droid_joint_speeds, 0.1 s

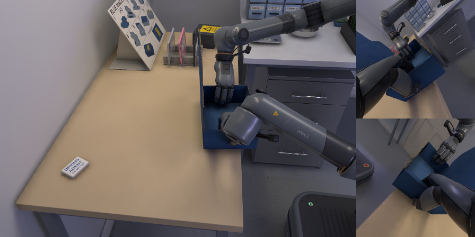R joints 44 37 -44 82 82 -72 -64, 593 -105 20, 11 -7 -99, -14 99 -8, 4, tips 16 45 121, 25 65 123, 6 65 123, -14 65 120. L joints 21 36 -18 96 81 -73 -59, 558 147 45, 10 -20 -98, -12 97 -21, 16, tips 18 -36 121, 25 -68 124, 6 -68 125, -15 -68 121. Torso joints 677. Base. Camera 586 866 699, 15 -76 -63, -99 -17 -3

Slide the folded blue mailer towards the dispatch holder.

[0.00, 0.00, 0.00, 0.00, 0.00, 0.00, 0.00, 1.00, 0.000, 0.000, 0.000, 0.000, 0.000, 0.000, 0.000, 0.000, 0.000, 0.000, 0.000, 0.000, -0.07, -0.07, 0.20, -0.15, 0.35, -0.01, -0.33, 1.00, 0.000, -0.010, -0.007, 0.000, 0.009, -0.001, 0.000, 0.000, 0.000, 0.000, 0.000, 0.000, 0.000, 0.000, 0.000, 0.00]
